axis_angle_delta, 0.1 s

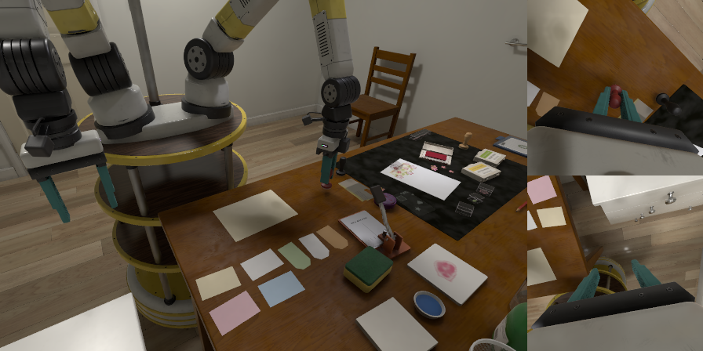R 458 -259 172, 0 0 -100, 3 -100 0, 71. L 481 349 56, 0 0 -100, -42 91 0, 22. Camera 996 -189 527, -72 43 -55, 51 86 1

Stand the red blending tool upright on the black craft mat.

right position: 0.0 0.0 0.0
left position: 0.5 4.2 0.0; rotation: 0.83 -0.52 0.18 0.2; gripper: 0.0
